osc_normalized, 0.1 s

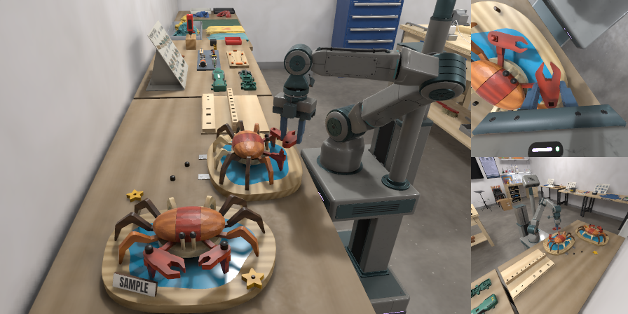R 307 167 130, 0 0 -100, -80 60 0, 38. Base. Camera 594 1050 593, -12 -86 -50, -99 14 0

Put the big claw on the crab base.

[-0.006, -0.045, -0.017, -0.005, 0.001, -0.025, 0.48, 0.000, 0.000, 0.000]
